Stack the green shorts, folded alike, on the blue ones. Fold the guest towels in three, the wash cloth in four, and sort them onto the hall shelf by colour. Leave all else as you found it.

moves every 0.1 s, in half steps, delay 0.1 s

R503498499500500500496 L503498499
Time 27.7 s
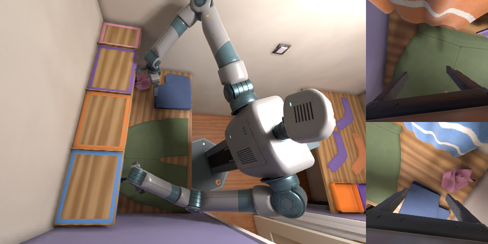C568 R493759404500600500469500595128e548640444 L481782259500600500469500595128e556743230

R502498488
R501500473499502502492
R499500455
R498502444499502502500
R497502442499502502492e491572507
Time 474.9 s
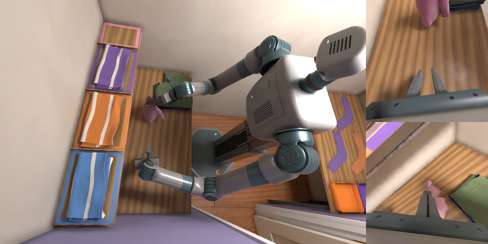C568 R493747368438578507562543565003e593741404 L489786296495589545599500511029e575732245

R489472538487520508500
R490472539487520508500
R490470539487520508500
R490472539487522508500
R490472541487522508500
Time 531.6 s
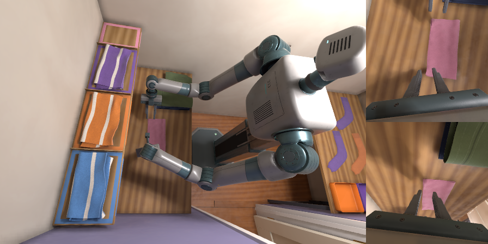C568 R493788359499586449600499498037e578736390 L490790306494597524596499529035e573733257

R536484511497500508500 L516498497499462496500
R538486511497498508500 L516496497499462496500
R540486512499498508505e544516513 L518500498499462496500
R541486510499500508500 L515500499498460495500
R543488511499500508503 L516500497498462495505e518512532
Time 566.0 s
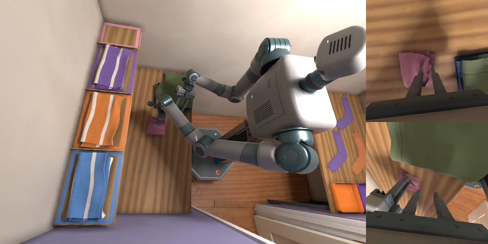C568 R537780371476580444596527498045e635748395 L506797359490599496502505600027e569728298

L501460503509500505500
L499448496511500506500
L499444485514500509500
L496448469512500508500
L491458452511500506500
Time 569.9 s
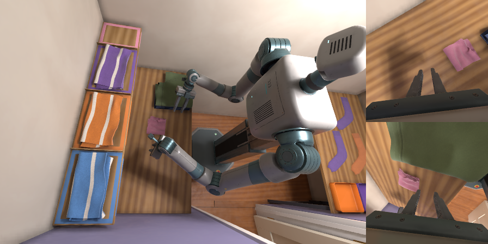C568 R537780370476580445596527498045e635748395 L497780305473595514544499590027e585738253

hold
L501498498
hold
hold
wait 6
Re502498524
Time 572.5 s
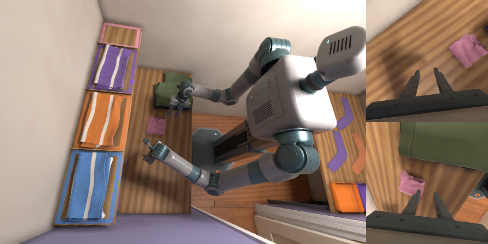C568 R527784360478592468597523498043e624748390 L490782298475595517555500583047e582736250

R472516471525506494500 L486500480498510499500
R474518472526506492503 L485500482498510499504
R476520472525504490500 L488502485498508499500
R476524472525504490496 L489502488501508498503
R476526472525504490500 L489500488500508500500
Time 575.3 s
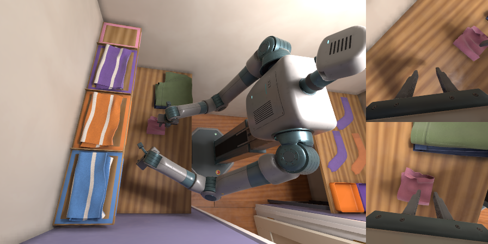C568 R515795348489599506599511498042e601743375 L484783291479596518566500575060e575732245

R504522506
R504522506
R503518503
R501512503
R501506503
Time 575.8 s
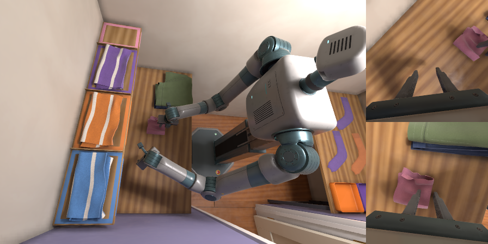C568 R516800349489599506599511498042e602744376 L484783291479596518566500575060e575732245

hold
hold
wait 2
R502502501
R502504501
R502506501
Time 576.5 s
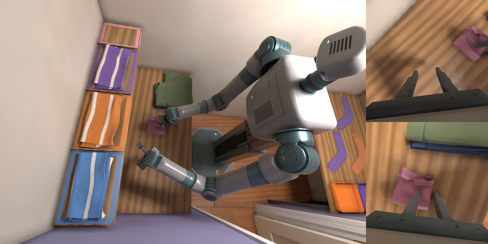C568 R515801349489599505599511498042e602744376 L484783291479596518566500575060e575732245

R502506501
R502506501
R502506501
R502506501
R502508501
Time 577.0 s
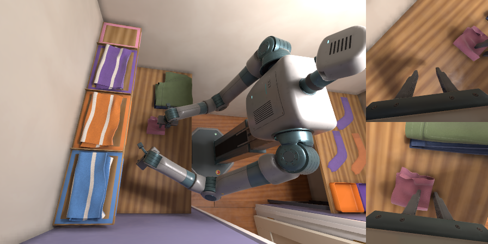C568 R515803349489599506599511498042e602744376 L484783291479596518566500575060e575732245

hold
R502506501
hold
R501504503500500500496
R499504502
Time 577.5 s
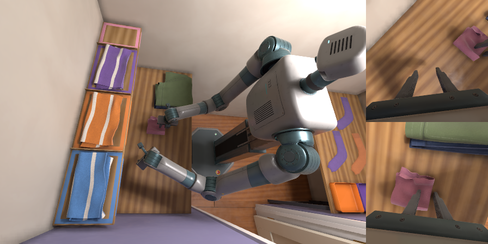C568 R515803349490599505599510498042e602743376 L484783291479596518566500575060e575732245

R495504502499500502495
R493504502
R493502502499500504496
R490502503
R495502502501500503492
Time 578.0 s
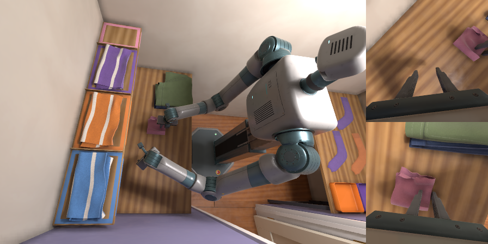C568 R515803349491599505600509499032e601743376 L484783291479596518566500575060e575732245

R493504502
R496502501501500503497
R495504502
R495504502499500502495
hold
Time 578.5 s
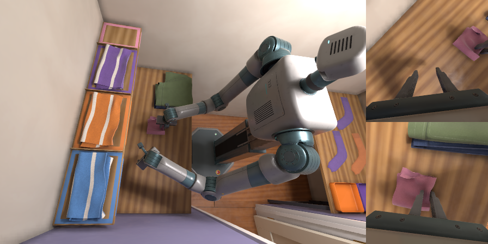C568 R514803349490599505599510499023e600743376 L484783291479596518566500575060e575732245

R495504502499502502494
R496504501
R497504501500500500495
R497504501
R497504501500500500497
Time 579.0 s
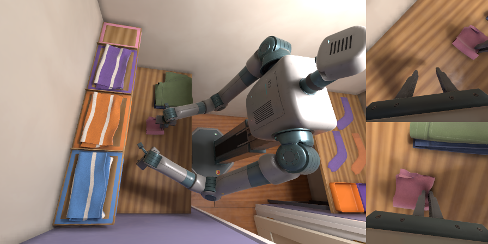C568 R512804349489599505599511498012e599743375 L484783291479596518566500575060e575732245

R497504501
R497504503500500500496
hold
R499506504 L501498503
R499506504
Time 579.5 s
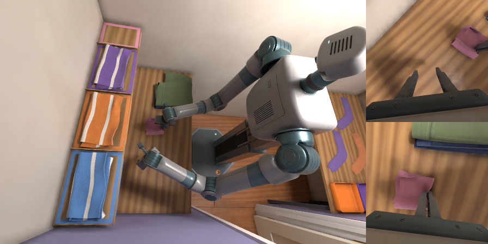C568 R512803349489599505599511499006e599743375 L484783291479596518566500575060e575732245

hold
R499504502500500500490
hold
R505508504
R505504504503500499500
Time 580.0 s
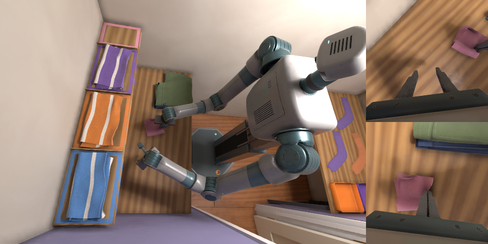C568 R511803349489599504599511498002e598743375 L484783291479596518566500575060e575732245

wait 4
R505506504
hold
hold
hold
R505504504
hold
hold
R505500504
R505496504
R503492503
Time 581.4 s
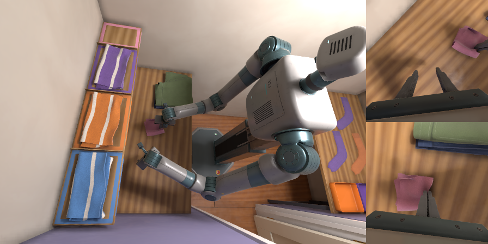C568 R511803349489599505599511498002e598743375 L484783291479596518566500575060e575732245

R501490503
R500486500
R500486500
R502486501
R502486501
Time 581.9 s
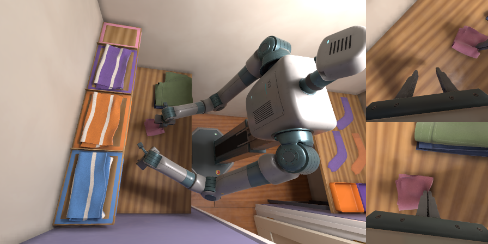C568 R511801349489599505599511498002e598742375 L484783292479596518566500575060e575732245

R502486501
R500486500
R500488500
R500488500
R502488501
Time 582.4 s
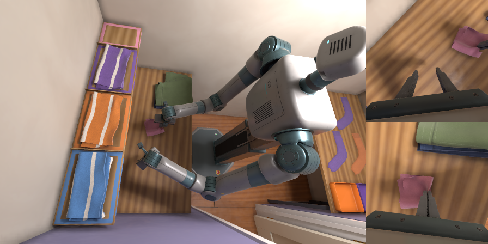C568 R510798349489599505599511499002e597742375 L484783292479596518566500575060e575732245

R502488501
R501490503
R501494503
hold
hold
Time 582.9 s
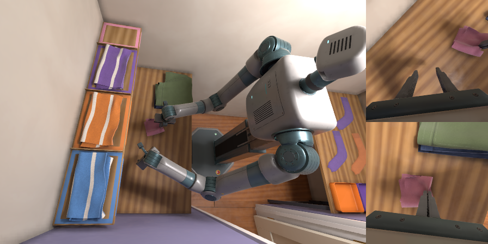C568 R510796349489599505599511499002e597742374 L484783292479596518566500575060e575732245

R499504502
R497510501
R494514500
R494514500
R494514500
R495512502500500500514
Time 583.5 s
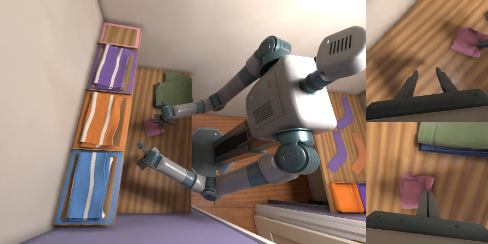C568 R509799349490599505599511499002e596742374 L484783292479596518566500575060e575732245

R501506503500500500511
R508498501500500500507
R515494501
R515492499499500502505
R515490501
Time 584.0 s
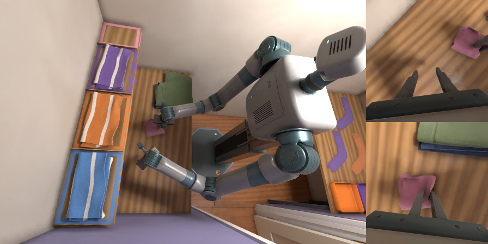C568 R509800349490599505599510499023e597742374 L484783292479596518566500575060e575732245

R514490503500500500504
R512490502
R514492503500500500505
R514492503
R514490503
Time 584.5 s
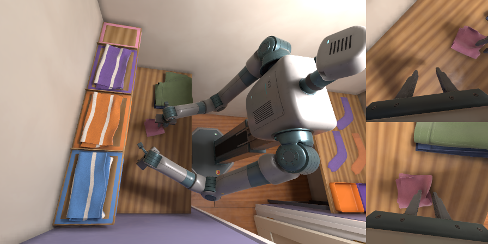C568 R512798349489599505599511499036e599743374 L484783292479596518566500575060e575732245

R508492501498496499500
R504496501499492497503
R497496501497486497500e481498517
R494494500495482496500
R494494500495480496500
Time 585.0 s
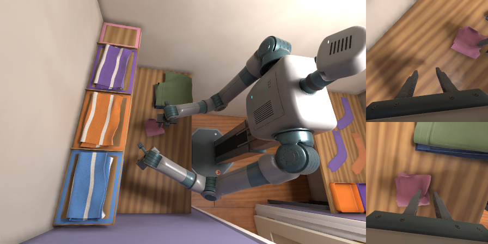C568 R514797349490599504599510503039e600743376 L484783292479596518566500575060e575732245

R494494500495480496503
R496494501495482496500
R497494501495486496500
hold
R499498502498496499500
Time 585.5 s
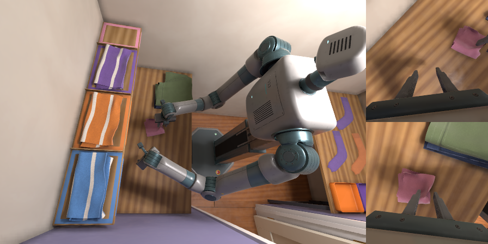C568 R512796349493600499598507517042e596742379 L484783292479596518566500575060e575732245

hold
R502498501
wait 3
R502502501
R501506503501500498504
R501512503
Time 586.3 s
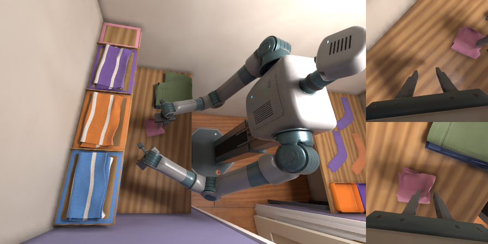C568 R512796349493600498598507519042e595742379 L484783292479596518566500575060e575732245

R499516504503500497500
R499520504
R499520504503500497500
R501518504
R501512504501500498503
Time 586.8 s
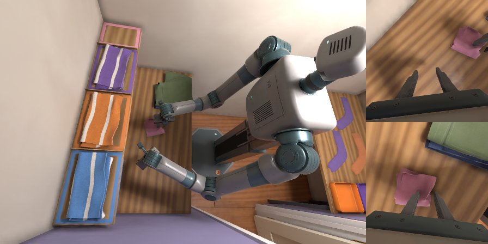C568 R511800349496600500598504519046e594742379 L484783292479596518566500575060e575732245

hold
R501502503500500500495
hold
hold
R504498501500500500505
hold
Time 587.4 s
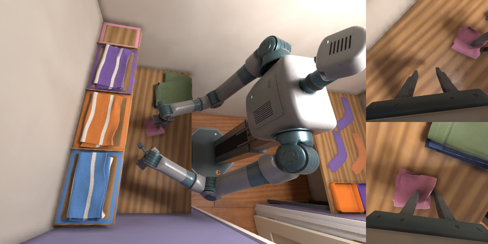C568 R511802350497600500598503519049e593742379 L484783292479596518566500575060e575732245

hold
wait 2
R502500501
R502504501
R502506501
R502508501
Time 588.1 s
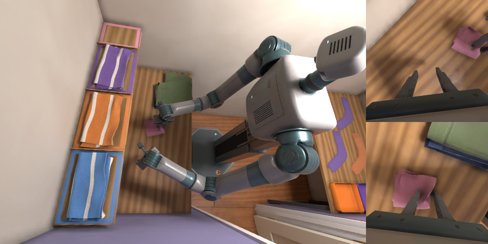C568 R511802350497600500598503519044e594742379 L484783292479596518566500575060e575732245

R502508501
R502510501
R502510501
hold
hold
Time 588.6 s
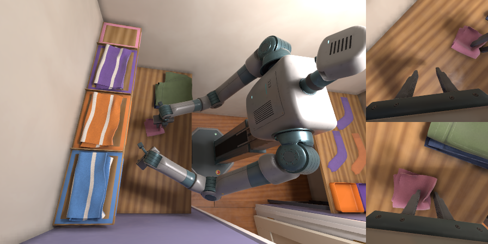C568 R511804350496600500598504519044e594742379 L484783292479596518566500575060e575732245

R502508501
hold
R504506501
R502506501501500498503
R499506502501500498497
R497506501501500498492
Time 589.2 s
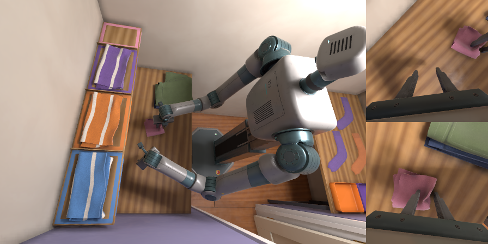C568 R511804350496600500598504519046e594742379 L484783292479596518566500575060e575732245

R497506501
R499508502501500498496
R497506501
R499506502501500498494
R497506501
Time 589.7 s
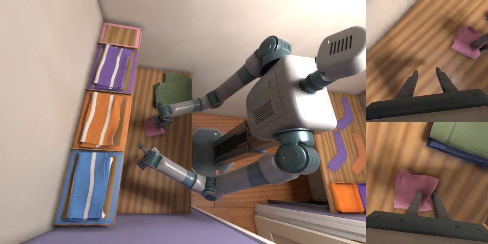C568 R510804349496600501598504519029e592741378 L484783292479596518566500575060e575732245

R499506502501500498497
R499508502
R499506502500500500495
R497506501
R499506502501500498496
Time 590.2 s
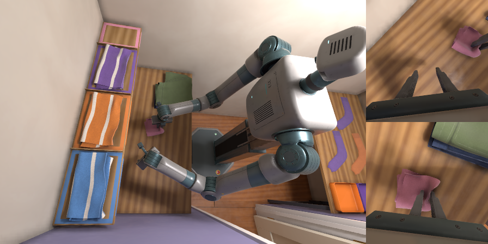C568 R509804349496600501598504519022e591741378 L484783291479596518566500575060e575732245

R499508502
R499508502501500498495
R499506502
R499506502500500500495
R497506501
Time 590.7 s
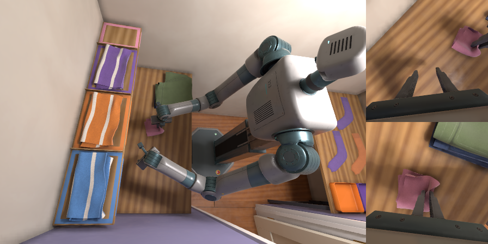C568 R508803349496600501598503519012e590740378 L484783292479596518566500575060e575732245

R497508501500500500497
R497508501
R497506501501500498495
R497506501501500498495
hold
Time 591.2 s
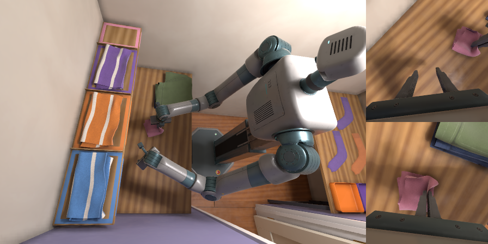C568 R507803349497600501598503519005e589740378 L484783292479596518566500575060e575732245

R499506502
R499506502
R499506502500500500490
hold
hold
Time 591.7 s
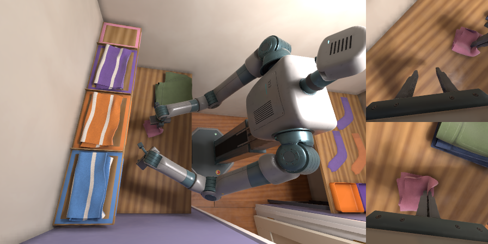C568 R506803349497600501598503518003e589740377 L484783292479596518566500575060e575732245

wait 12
L504498501503494497500
L506500502506488496503
L511500506512480491500
L513500507516474491495
L514498507519470488500
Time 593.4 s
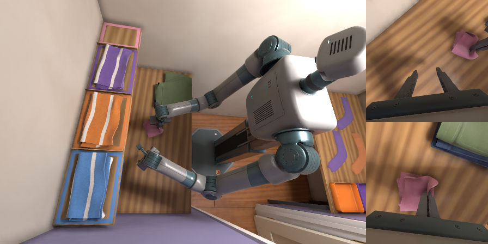C568 R506803349497600501598503518003e589740377 L485783292480596521561496579063e576732246

R501504503 L514500509519470488500
R499502502 L513500511517470487500
R499500504 L512500513517468487497
R499498504 L514500515517468487500
R501496503 L516500516519468488500
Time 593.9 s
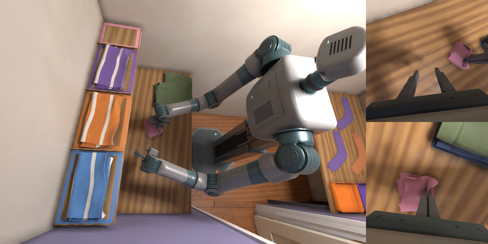C568 R506803349497600501598503518003e588739377 L488783294483594530539478589054e579735250

R501494503 L516498516519470488500
R501492503 L516498516517470487497
R501492503 L517500519517470487500
R499492502 L516500521519470488500
R499490502 L514500520519468488500
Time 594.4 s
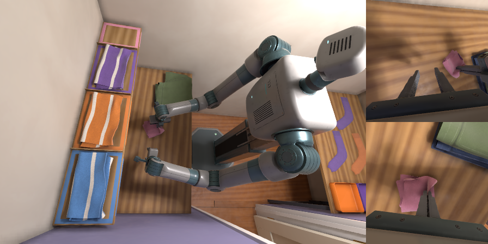C568 R506802349497600501598503518003e588739377 L491783298484590541511461591051e584738255

R499490502 L514502522519468488497
R502490501 L514502522517468487507
R502490501 L514502520517470487500
R502488501 L516502521517470487500
R502488501 L515502522519472490500e527512539
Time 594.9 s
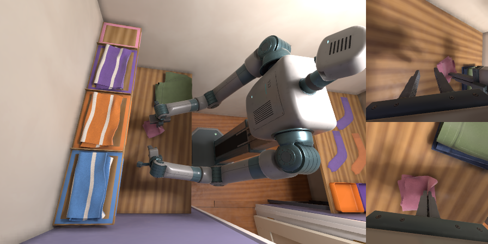C568 R506800349497600501598503518003e588739377 L494784302482585550484448584048e589741261

R501486498493498502500 L517504525518480496500
R501486498489498502500 L516506527515492505503
R500484500483498500500 L517508531513502511500
R497482501483500500500 L516510538514506515495
R496478501481500500500 L517514542513508517500
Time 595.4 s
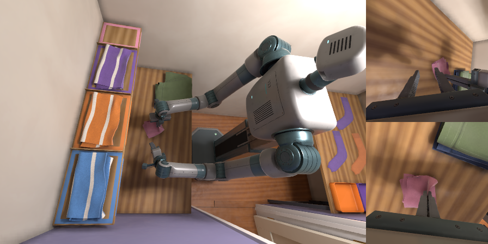C568 R505798349496600495598505519003e589740378 L497785307477579557476438575051e597744267

R496476501480498502500 L518518546515508518500
R495472502480498502500 L518518551515508518500
R496472505480498502500 L518520551514508515500
R496474505485500501500 L516518544510508514500
R497482503489500500500 L511514534509506512500
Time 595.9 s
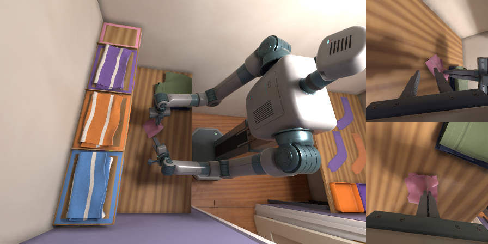C568 R504792349496598480598508519003e589740381 L500789318471568567489428569046e605746271

R499488502494500500500 L506506519
R500494500 L504502508
hold
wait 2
R501500503500498500500 L501498496
R501500503502494501500 L499496491498500499500
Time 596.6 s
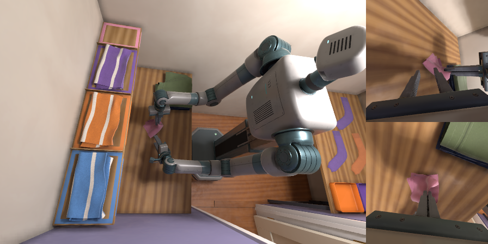C568 R503790349496597475598509519003e589740382 L502792322470564570495425566046e607746272

R503502503504492501500 L497492484497500497500
R503504503506490502500 L496488482497498497500
R503506503506490500500 L497486480497498497500
R503508503506488500500 L497486480497498497500
R503508503504488499500 L497486480497498497500
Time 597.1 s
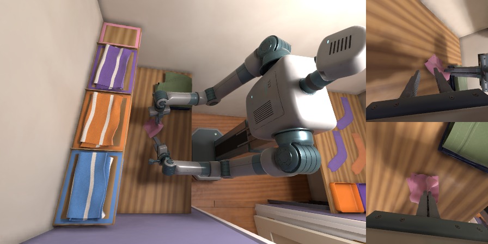C568 R504791350497597477597509524003e588740383 L501790319471566569493426567046e606746270

R503508503504488499500 L497488478497498497500
R502508505506488502500 L495488477497500497500
R502510505506490502500 L495488477497500497500
R502510505506488502500 L495488479495498496500
R502510505506488502500 L497488480495498496500
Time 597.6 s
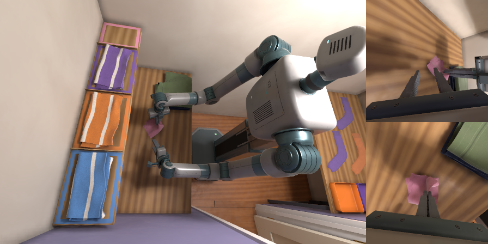C568 R504793351498598482594508534003e587739384 L500788314472569567490428569046e604746267

R502512507506488502500 L497488480495498496500
R502512505506488502500 L497488480497498497500
R502514505506488502500 L497488480497498497500
R502514505505488504500 L497488480497498497500
R502514505505488504500 L497488478495498496500
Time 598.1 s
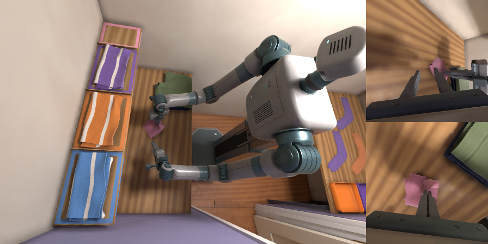C568 R504796352499599485590507542003e586739386 L498786309473571565487431571046e602745265

R504514506505488504500 L497488480
R504512506506490502500 L498490482497500497500
R504510506504492501514 L498492487
R508504507502496501511
R512500508502498501509 L501498496
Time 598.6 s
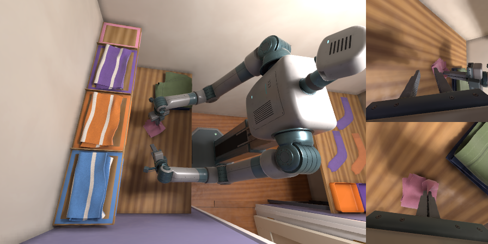C568 R504800353498599490586507551013e586739387 L497783305474574562485433573046e599744262

R514496507
R514494507499500502503
R514494507
R514492507
R514492507e502502511
